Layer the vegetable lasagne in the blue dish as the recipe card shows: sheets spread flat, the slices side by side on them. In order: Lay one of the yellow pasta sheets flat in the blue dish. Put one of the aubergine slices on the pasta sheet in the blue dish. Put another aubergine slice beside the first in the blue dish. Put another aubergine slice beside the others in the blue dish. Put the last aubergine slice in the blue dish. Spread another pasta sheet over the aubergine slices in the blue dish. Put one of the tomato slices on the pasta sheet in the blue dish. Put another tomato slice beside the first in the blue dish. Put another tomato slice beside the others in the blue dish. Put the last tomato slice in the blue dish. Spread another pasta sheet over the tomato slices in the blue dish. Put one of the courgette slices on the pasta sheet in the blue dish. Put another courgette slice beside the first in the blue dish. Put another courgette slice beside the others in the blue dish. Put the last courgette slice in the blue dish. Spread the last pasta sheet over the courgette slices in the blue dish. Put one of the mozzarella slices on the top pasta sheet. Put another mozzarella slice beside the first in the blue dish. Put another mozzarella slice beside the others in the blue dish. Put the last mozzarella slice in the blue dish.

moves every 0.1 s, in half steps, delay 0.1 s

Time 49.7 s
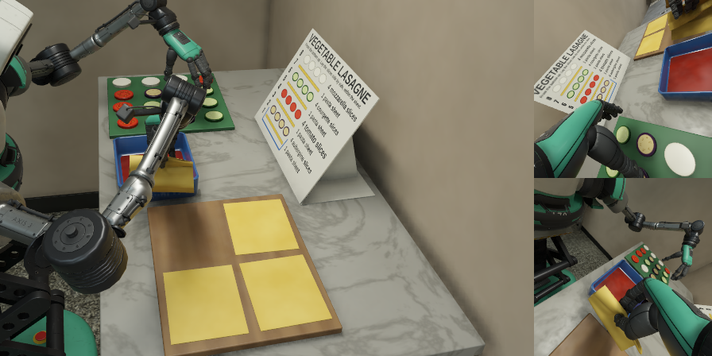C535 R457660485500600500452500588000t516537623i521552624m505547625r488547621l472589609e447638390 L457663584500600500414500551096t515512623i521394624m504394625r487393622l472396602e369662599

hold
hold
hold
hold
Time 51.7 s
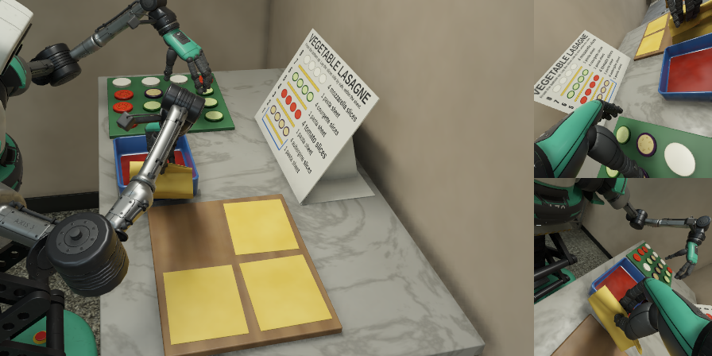C535 R456667488500600500452500588000t516537623i521552624m505547625r488547621l472589609e448640391 L457663584500600500414500551096t515512623i521394624m504394625r487393622l472396602e369662598

R493516525502502499500
R491514526500504500500
R491514529500504500500
R491514529500504500500
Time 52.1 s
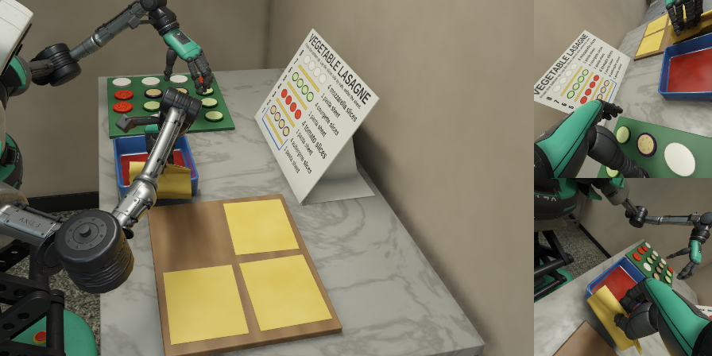C535 R455669492500600500453500588000t516537623i521552624m505547625r488547621l472589609e449641394 L457663584500600500414500551096t515512623i521394624m504394625r487393622l472396602e369662599

R491514529502504499500
R492514528
R490514528500504500500e507496518
R490514528500504500500
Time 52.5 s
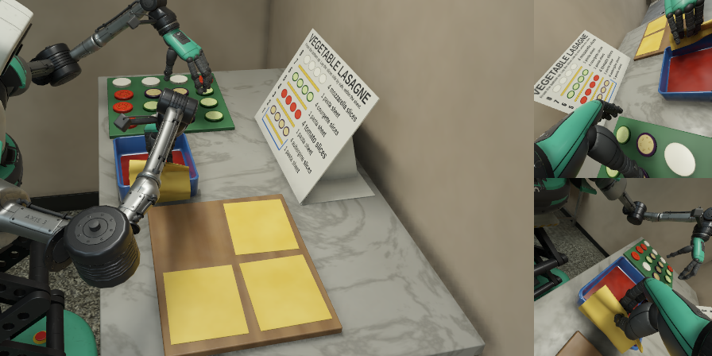C535 R453673498500600500455500589000t516537623i521552624m505547625r488547621l472589609e451642397 L457663584500600500414500551096t515512623i521394624m504394625r487393622l472396602e369662598

R492512528500504500500
R492514528500504500500
R492514528502506499500
R491514526502506499500
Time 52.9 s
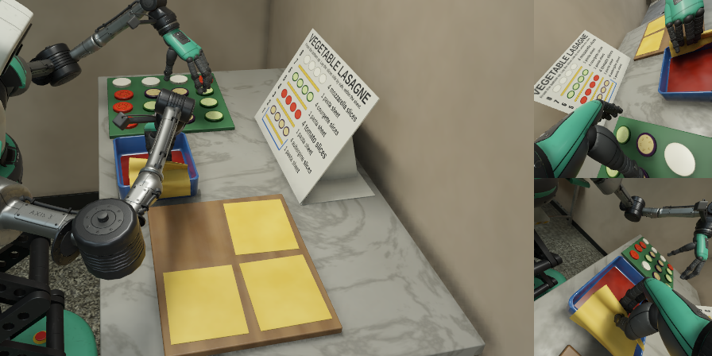C535 R452676504500600499458501591000t516537623i521552624m505547625r488547621l472589609e453641402 L457663584500600500414500551096t515512623i521394624m504394625r487393622l472396602e369662599

R490514525
R490516525500504500500
R491520524500506500500
R494520524
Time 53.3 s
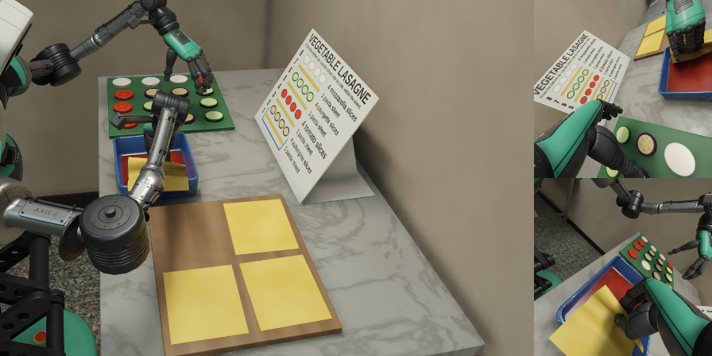C535 R450679509500600500461501592000t516537623i521552624m505547625r488547621l472589609e454642405 L457663584500600500414500551096t515512623i521394624m504394625r487393622l472396602e369662598

R494518524502504499500
R493518522500504500500
R491520524500506500500
R493520522
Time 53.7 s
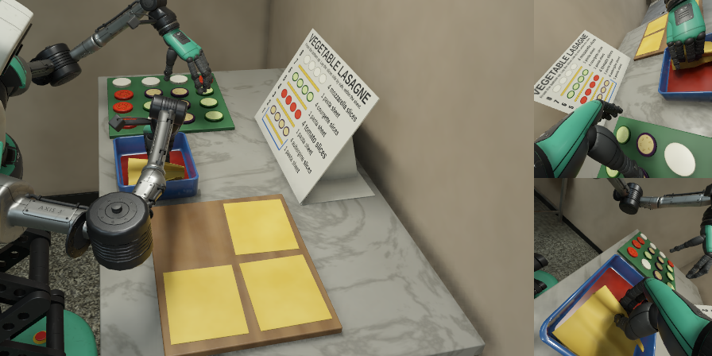C535 R448683515500600500465501594000t516537623i521552624m505547625r488547621l472589609e455644410 L457663584500600500414500551096t515512623i521394624m504394625r487393622l472396602e369662599

R494516521502504499500e503498516
R495514518
R493510514500502500500
R495506510500502500500
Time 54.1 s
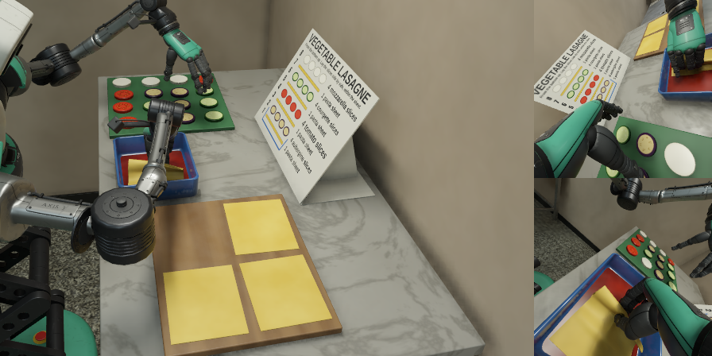C535 R448686518501600500466500594000t516537623i521552624m505547625r488547621l472589609e456644412 L457663584500600500414500551096t515512623i521394624m504394625r487393622l472396602e369662599

hold
hold
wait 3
R498502501500494500500
R498504504500486500500
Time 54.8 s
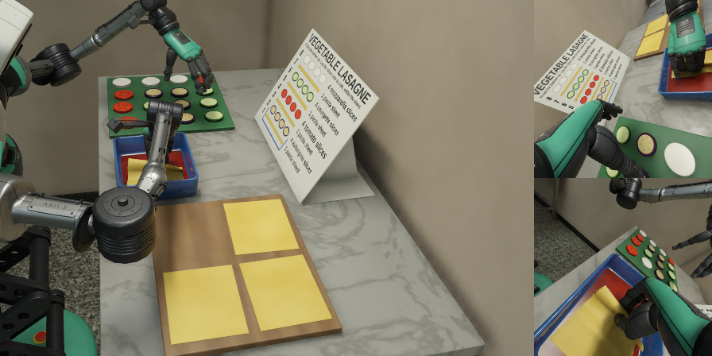C535 R447687519501600500467500594000t516537623i521552624m505547625r488547621l472589609e456644414 L457663584500600500414500551096t515512623i521394624m504394625r487393622l472396602e369662599

R498504504500482500500
R500504503500484500500
R500504500500490500500
R502506499
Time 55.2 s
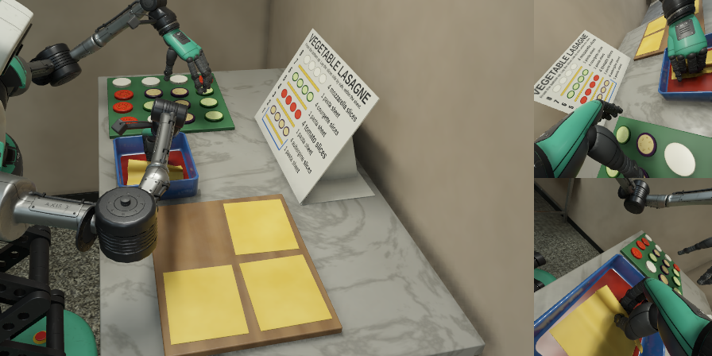C535 R447688520501600500458500591000t516537623i521552624m505547625r488547621l472589609e456646416 L457663584500600500414500551096t515512623i521394624m504394625r487393622l472396602e369662599

R502506499
R500506500
R500506500
R500506500
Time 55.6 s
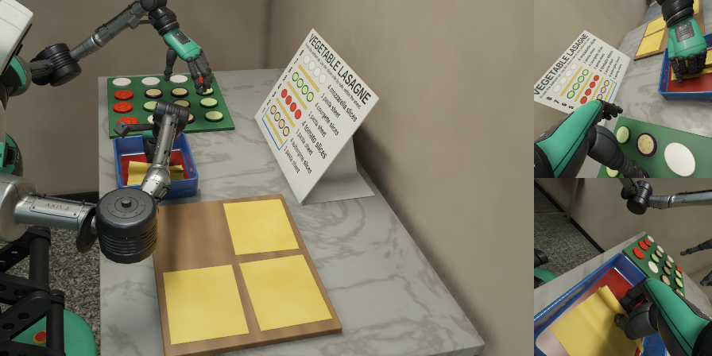C535 R447689519501600500456500590000t516537623i521552624m505547625r488547621l472589609e456647416 L457663584500600500414500551096t515512623i521394624m504394625r487393622l472396602e369662599

R500506500
R500500500
hold
hold
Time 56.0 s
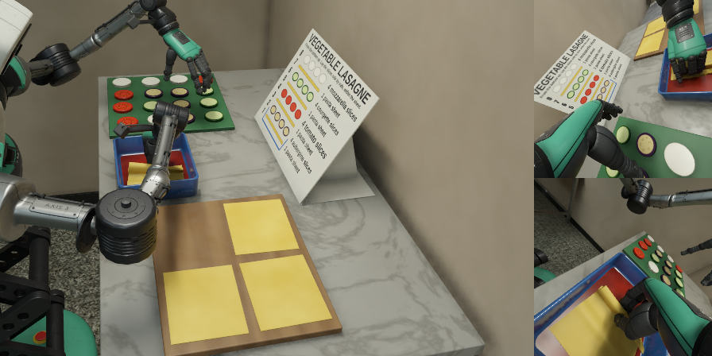C535 R447689520501600500456500590000t516537623i521552624m505547625r488547621l472589609e456647416 L457663584500600500414500551096t515512623i521394624m504394625r487393622l472396602e369662598

hold
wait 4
R498498504
R497498508500502500500t501512495i500497498m499501499r499508502l500501500
R495498512500504500500t499491501i500516502m498516501r497524503
